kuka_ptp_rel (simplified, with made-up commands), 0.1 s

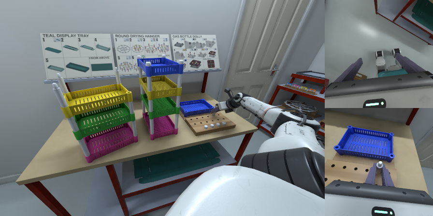R joints 132 108 -131 49 -79 41 -29, 309 -896 68, 57 -41 -71, -58 -82 0, 18. L joints 101 36 -71 130 -66 103 -81, 281 117 232, 0 0 -100, 0 -100 0, 128. Torso joints 355. Base. Head -51 30. Camera 127 -70 529, 55 -67 -50, -77 -63 0

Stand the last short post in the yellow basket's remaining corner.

R: PTP_REL {A1 -1.01, A2 -0.27, A3 1.53, A4 0.19, A5 -0.44, A6 0.65, A7 0.49}
R: GRIP(0.4)
